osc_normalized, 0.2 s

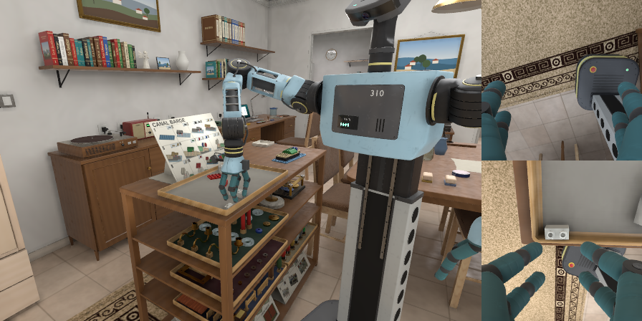R 352 -283 67, 0 2 -100, -94 -34 -1, 38, tips 18 -27 131, 19 27 131, -19 27 131, -19 -27 131. L 282 343 69, 0 0 -100, 0 -100 0, 112, tips 19 66 131, 19 -66 131, -19 -66 131, -19 66 131. Base. Camera 863 374 421, -61 -74 -27, -77 64 -2

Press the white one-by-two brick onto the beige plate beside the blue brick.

[0.012, -0.003, -0.002, 0.000, 0.000, 0.000, 0.32, 0.000, 0.000, 0.000, 0.000, 0.000, 0.000, 0.000, 0.000, 0.000, 0.000, 0.000, 0.000, 0.001, -0.002, 0.001, 0.000, 0.000, 0.000, -1.00, 0.000, 0.000, 0.000, 0.000, 0.000, 0.000, 0.000, 0.000, 0.000, 0.000, 0.000, 0.000, 0.002, 0.001, -0.001]
